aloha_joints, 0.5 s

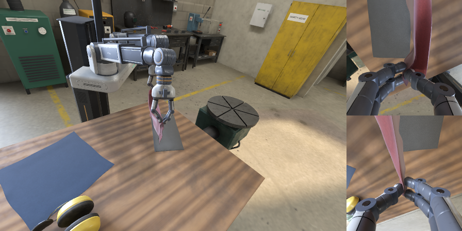R joints 43 104 153 -9 -87 -58, 478 -632 195, 10 -32 -94, 97 23 2, 0, tips 0 -8 147, 12 7 148, -12 7 148. L joints -57 103 258 -1 -102 70, 414 -386 191, 1 0 -100, -97 -23 -1, 0, tips 0 8 145, 12 -5 146, -12 -4 147. Torso joints 656. Camera 500 -1153 609, 3 80 -60, 99 7 14
[-0.994, 1.794, 0.258, -0.012, -1.788, 1.219, 0.00, 0.000, 0.008, 0.145, 0.012, -0.005, 0.146, -0.012, -0.004, 0.147, 0.759, 1.819, 0.153, -0.165, -1.521, -1.005, 0.00, 0.000, -0.008, 0.147, 0.012, 0.007, 0.148, -0.012, 0.007, 0.148, 0.656]

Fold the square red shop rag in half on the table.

[-0.994, 1.793, 0.258, -0.012, -1.788, 1.217, 0.00, 0.000, -0.018, 0.128, 0.012, 0.015, 0.135, -0.012, 0.017, 0.135, 0.760, 1.817, 0.154, -0.165, -1.519, -1.006, 0.00, 0.000, 0.022, 0.128, 0.012, -0.017, 0.135, -0.012, -0.018, 0.134, 0.656]
